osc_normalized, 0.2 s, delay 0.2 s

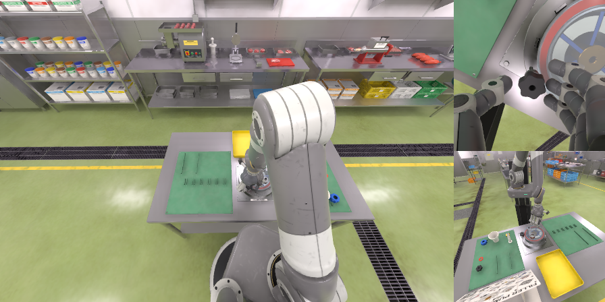R 383 223 113, 0 0 -100, 83 -55 0, 50, tips 0 -38 175, 30 35 178, 0 36 178, -30 36 178. Base. Camera 7 188 911, 55 25 -80, 41 -91 0

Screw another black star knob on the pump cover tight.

[0.001, -0.002, 0.004, 0.014, -0.001, 0.606, 0.34, 0.000, 0.000, 0.000, 0.000, 0.000, 0.000, 0.000, 0.000, 0.000, 0.000, 0.000, 0.000, 0.000, 0.000, 0.000]
